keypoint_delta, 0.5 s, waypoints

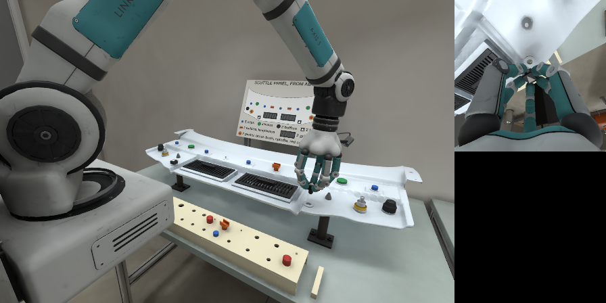R 232 272 529, -8 100 -5, -53 -9 -84, 26, tips 0 -24 146, 17 -6 146, 12 16 146, -12 16 146, -16 -5 146. Base. Camera 485, 0 33 95, 100 -1 0

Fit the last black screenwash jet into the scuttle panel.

R497518496497498495512503520t500513494i482505489m493486492r508485492l516505490 B500500500
